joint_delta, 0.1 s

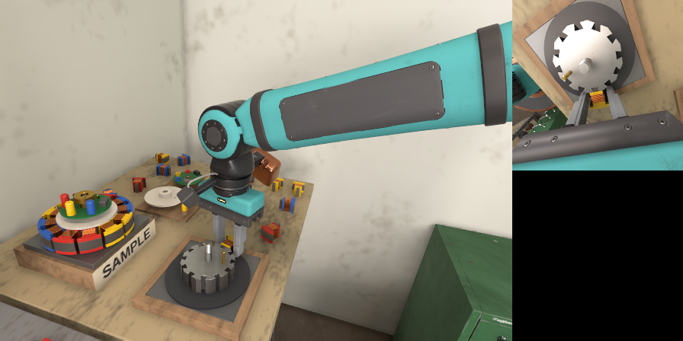R joints -1 -14 125 0 69 89, 489 8 47, 0 0 -100, 100 3 0, 33. Base. Camera 215 364 408, 49 -77 -42, -83 -56 6

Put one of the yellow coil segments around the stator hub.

R500500501500499500505 B500500500
